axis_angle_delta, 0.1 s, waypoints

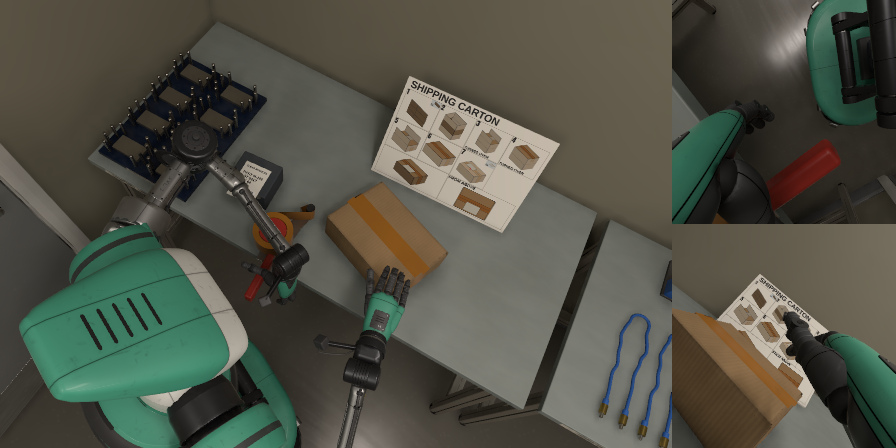R 492 -94 977, 51 34 -79, 65 45 62, 0, tips 55 104 75, 21 110 122, 4 111 124, -13 109 121, -32 103 103. L 293 122 855, -36 65 -67, -27 61 74, 96, tips 15 31 112, 21 -124 112, 4 -125 113, -13 -125 110, -29 -118 92. Base. Camera 133 -267 2122, 30 30 -91, 82 -57 8

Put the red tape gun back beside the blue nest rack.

right position: 0.0 0.0 0.1; rotation: -0.17 0.14 0.98 0.6; gripper: 0.0; thumb: 0.1 0.0 0.0; index: 0.0 0.0 0.0; middle: 0.0 0.0 0.0; ring: 0.0 0.0 0.0; little: -0.1 0.1 -0.1
left position: 1.9 -0.7 2.5; rotation: -0.81 -0.58 -0.09 7.5; thumb: 0.0 0.1 0.0; index: 0.0 0.0 0.0; middle: 0.0 0.0 0.0; ring: 0.0 0.0 0.0; little: -0.1 -0.2 -0.3
base: 0.0 -0.1 0.0
